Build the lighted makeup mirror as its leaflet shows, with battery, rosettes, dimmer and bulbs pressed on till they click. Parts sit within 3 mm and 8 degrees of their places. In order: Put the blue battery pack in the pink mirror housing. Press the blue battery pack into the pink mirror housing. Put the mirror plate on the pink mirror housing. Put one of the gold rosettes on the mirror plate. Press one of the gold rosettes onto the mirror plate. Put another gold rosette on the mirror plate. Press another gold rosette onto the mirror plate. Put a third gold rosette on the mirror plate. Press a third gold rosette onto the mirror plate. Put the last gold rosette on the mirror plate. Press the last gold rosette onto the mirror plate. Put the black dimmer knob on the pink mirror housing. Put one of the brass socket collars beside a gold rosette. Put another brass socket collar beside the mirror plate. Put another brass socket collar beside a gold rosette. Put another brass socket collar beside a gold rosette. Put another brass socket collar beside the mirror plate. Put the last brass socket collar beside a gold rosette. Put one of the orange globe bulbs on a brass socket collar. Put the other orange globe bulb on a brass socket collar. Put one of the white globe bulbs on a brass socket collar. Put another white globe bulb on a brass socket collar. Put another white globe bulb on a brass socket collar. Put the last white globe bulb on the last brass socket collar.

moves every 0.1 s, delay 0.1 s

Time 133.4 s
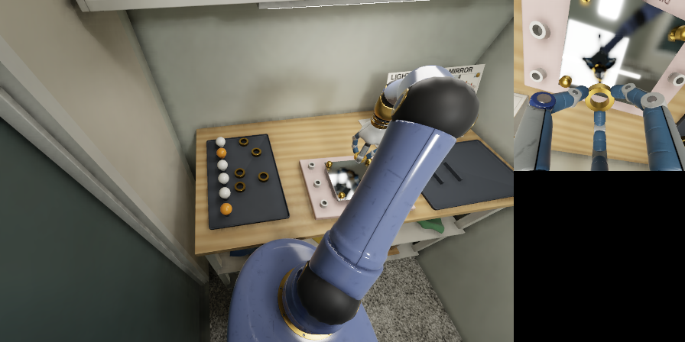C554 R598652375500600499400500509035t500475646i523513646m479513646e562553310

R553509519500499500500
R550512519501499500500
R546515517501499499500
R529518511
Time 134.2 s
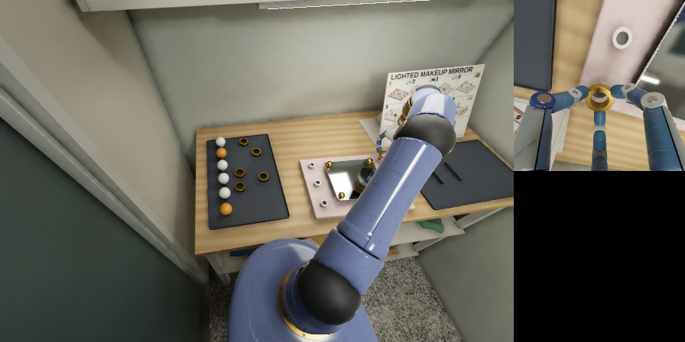C554 R625663385500600499400500507035t500475646i523513646m479513646e580578321

hold
hold
hold
R499504500t500514495i481490491m518489491
R498509500
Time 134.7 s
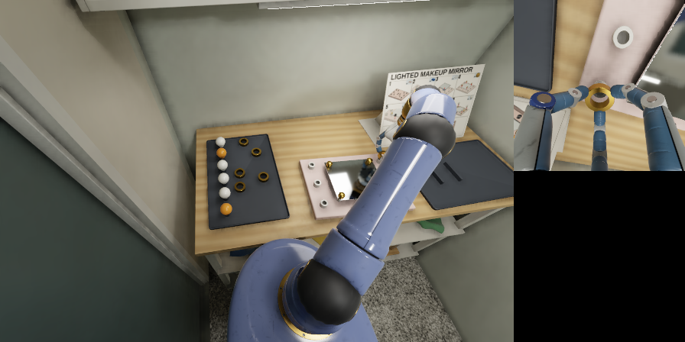C554 R625663385501600499400501507035t500475646i523513646m479513646e580578321

R499510500
R500508500
R500505500
hold
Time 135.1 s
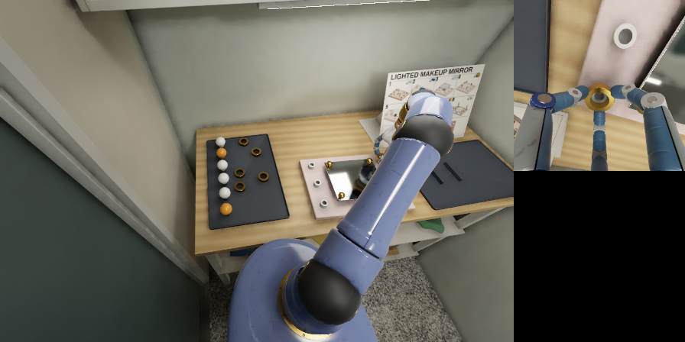C554 R625667385501600499400501507035t500475646i522513646m478513646e580579322

hold
hold
R500504500
R500508500
R500509500
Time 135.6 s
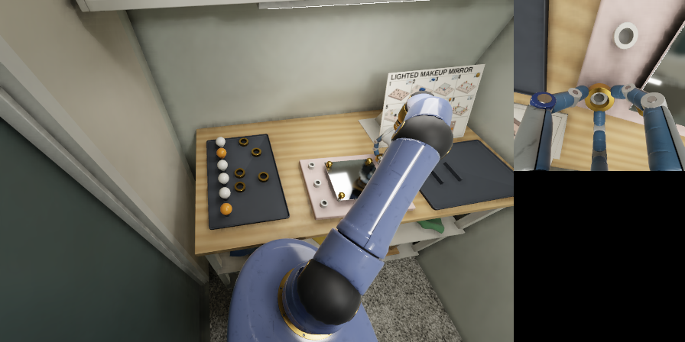C554 R625668385501600499400501507035t500475646i522513646m478513646e580580322

R500506500
R500503500
R500501500
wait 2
Rt500507497i490494496m510494496
Rt500501500i499500500m501500500
Rt500499500i501500500m499500500
Rt500499500i501501500m499501500
Rt500498500i502501500m499501500
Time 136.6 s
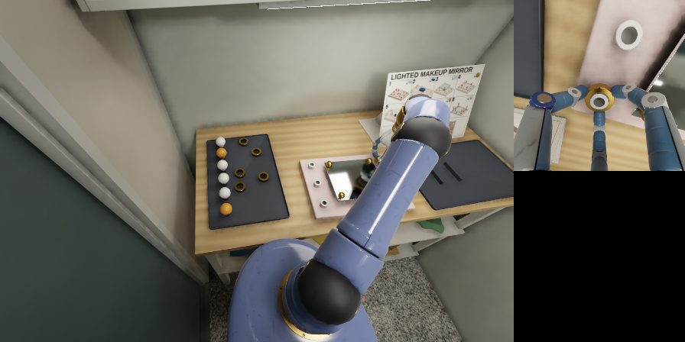C554 R625670385501600499400501507038t500473646i524514646m477513647e581581323

Rt500497500i502501500m498501500
Rt500493500i505503500m494504500
Rm494503500
hold
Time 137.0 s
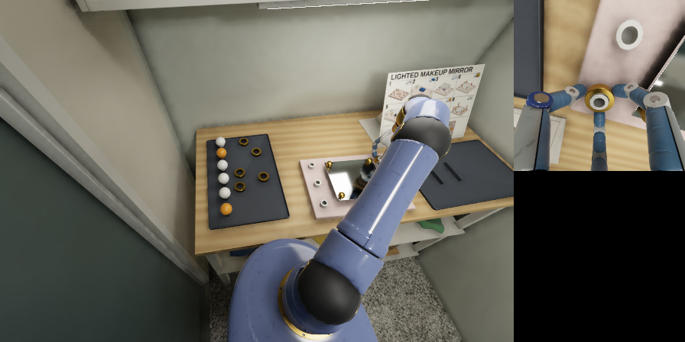C554 R625671385501600499400501507045t500469647i526515647m474515647e581581322

Rt500499500
R500495500
R500487500
R496475499
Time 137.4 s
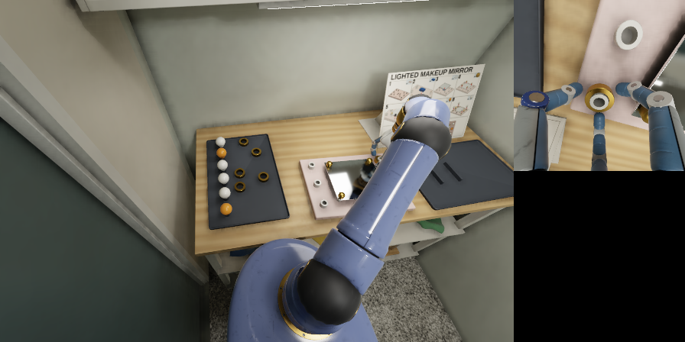C554 R625670385501600499400501507053t500465646i529517647m470517647e580581322

R489464498
R475464496500499500500
R461473494
R451485493
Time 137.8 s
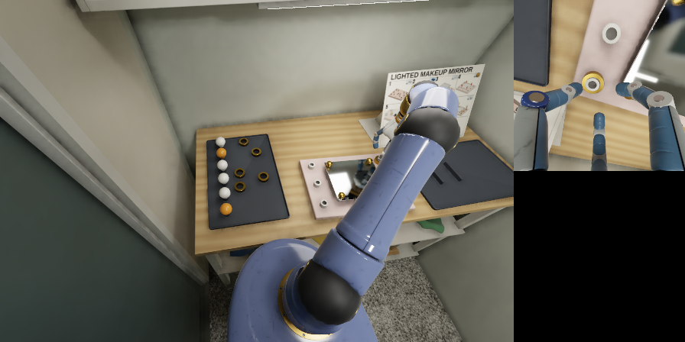C554 R620657384501600500400501507053t500465646i529517647m470517647e576571319

R447496492
R446502492
R446503492
R446503491
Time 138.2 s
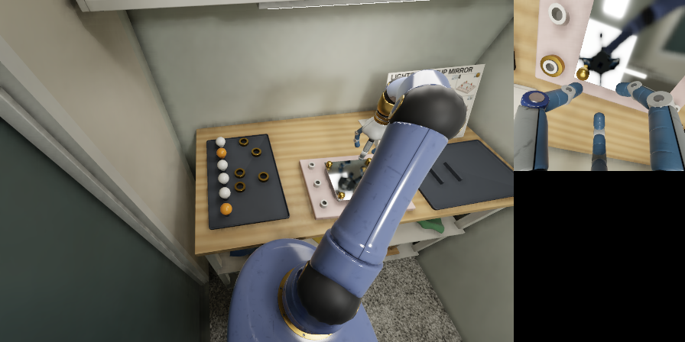C554 R598654381501600500400501506053t500465647i529517647m470517647e565558314

R446503491
R446503492
R446503492
R446503492
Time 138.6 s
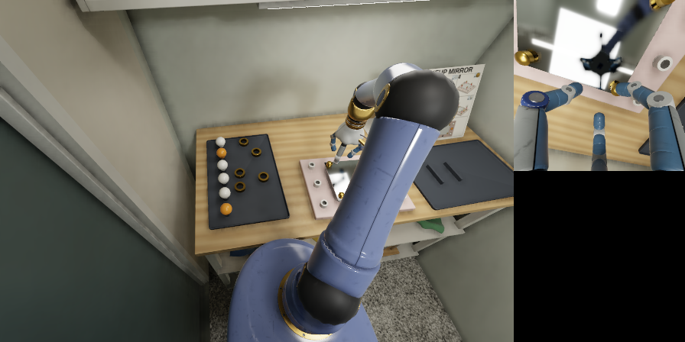C554 R575655378501600500400501506053t500465646i529517647m470517647e554551311

R446503491
R446503491
R446503492
R446503492
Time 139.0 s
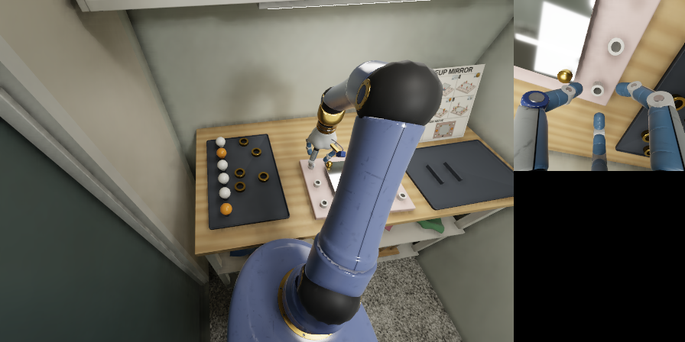C554 R552657375501600500400501506053t500465647i529517647m470517647e545547309

R446502492
R446503492499500501500
R446504492
R447506492500500501500
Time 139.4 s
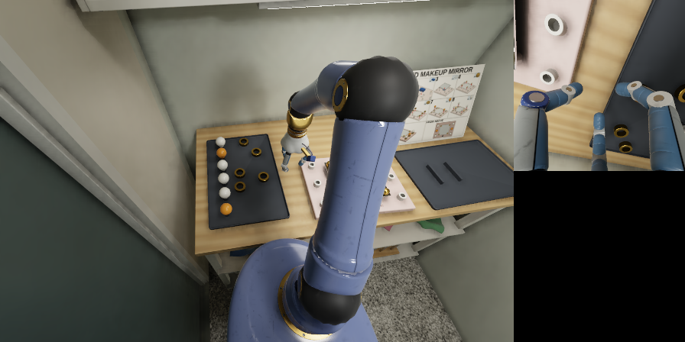C554 R529658372501600500400501506053t500465646i529517647m470517647e536545308

R451509492
R463513494
R480517497
R493515499
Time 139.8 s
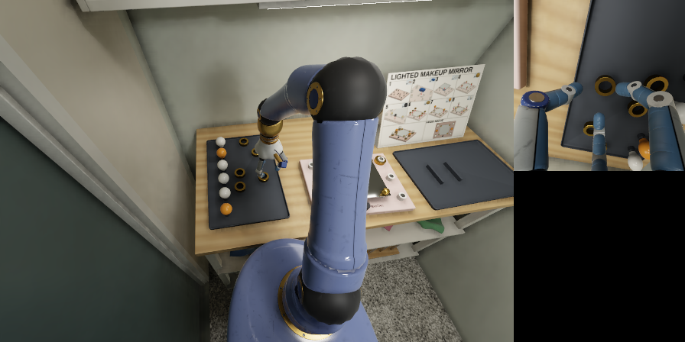C554 R509662369501600500400501506053t500465646i529517647m470517647e528547310

hold
hold
hold
R501509501
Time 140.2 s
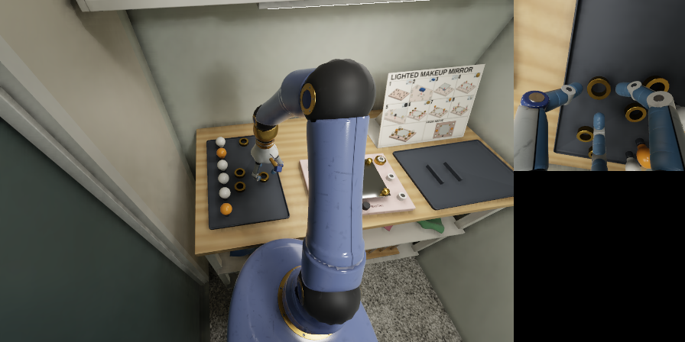C554 R507666368501600500400501506053t500465646i529517647m470517647e527548312

R501518502
R500521502
R500518500
R500510499
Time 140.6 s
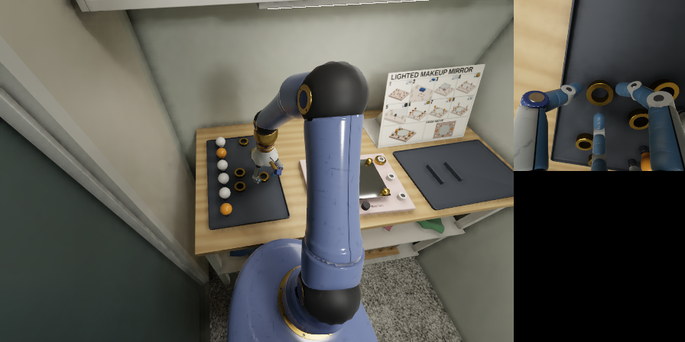C554 R507672369500600499400500506053t500465646i529517647m470517647e527551316

hold
hold
Rt500503500i498498500m503498500
R500500501t500505500i496497500m505497500
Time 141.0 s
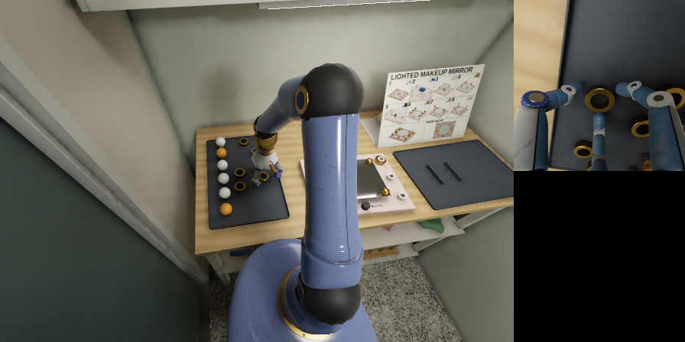C554 R507675369500600500400500506053t500466646i529517647m470517647e526552317

Rt500505500m505497500
R500500500t500505500i496498500m505497500
Rt500505500i496498500m505497500
Rt500505500i496498500m505497500
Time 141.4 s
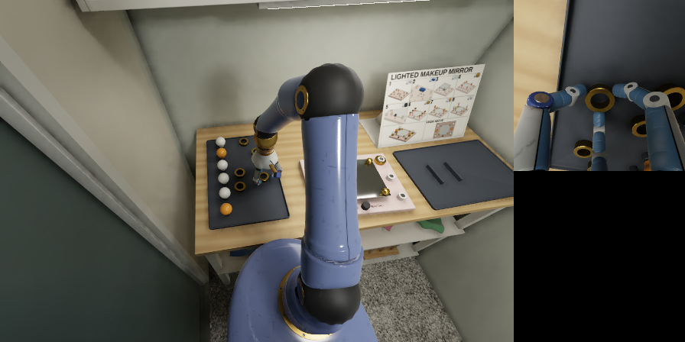C554 R507675369500600500400500506040t500472646i525514647m476514647e526552317

Rt500501500i499500500m502499499
Rt500505498i492496497m509495496
Rt500511495i485491493m516491492
Rt500515493i480489490m520489490
hold
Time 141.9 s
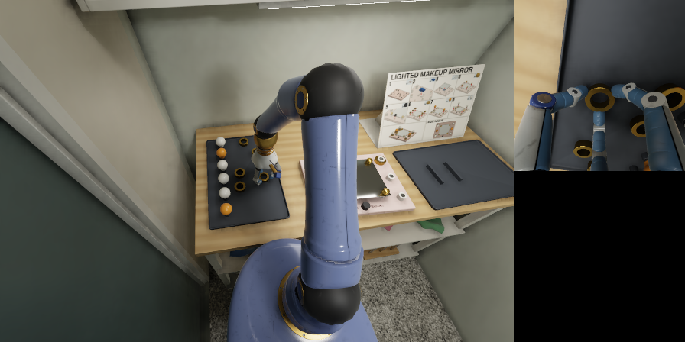C554 R507675369500600500400500506036t500474646i524513646m478513646e526552317

hold
R500499500t500513495m518488491
R500495500
R500489500
